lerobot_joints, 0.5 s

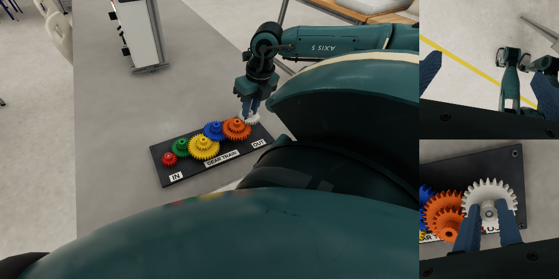R joints 85 106 -94 125 -94 81 -139, 275 -448 82, 1 0 -100, -35 -94 -1, 20. L joints -12 126 30 103 127 -95 28, 376 348 338, 0 0 -100, 0 -100 0, 110. Torso joints 303. Base. Head -48 52. Camera 80 -55 475, 42 -46 -78, -74 -68 0
{"right_j1.pos": 84.8, "right_j2.pos": 105.5, "right_j3.pos": -93.8, "right_j4.pos": 125.5, "right_j5.pos": -94.0, "right_j6.pos": 81.2, "right_j7.pos": -139.4, "right_grip.pos": 18, "left_j1.pos": -12.1, "left_j2.pos": 125.6, "left_j3.pos": 30.4, "left_j4.pos": 103.3, "left_j5.pos": 127.3, "left_j6.pos": -94.8, "left_j7.pos": 28.5, "left_grip.pos": 100, "t1.pos": 303.4, "forward.pos": 0.0, "left.pos": 0.0, "turn_left.pos": 0.0, "pan.pos": -47.5, "tilt.pos": 51.6}

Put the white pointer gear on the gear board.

{"right_j1.pos": 84.6, "right_j2.pos": 105.2, "right_j3.pos": -93.8, "right_j4.pos": 125.1, "right_j5.pos": -93.9, "right_j6.pos": 81.7, "right_j7.pos": -139.2, "right_grip.pos": 38, "left_j1.pos": -12.2, "left_j2.pos": 125.6, "left_j3.pos": 30.4, "left_j4.pos": 103.3, "left_j5.pos": 127.3, "left_j6.pos": -94.8, "left_j7.pos": 28.5, "left_grip.pos": 100, "t1.pos": 303.3, "forward.pos": -0.1, "left.pos": -0.2, "turn_left.pos": 0.0, "pan.pos": -47.5, "tilt.pos": 51.6}
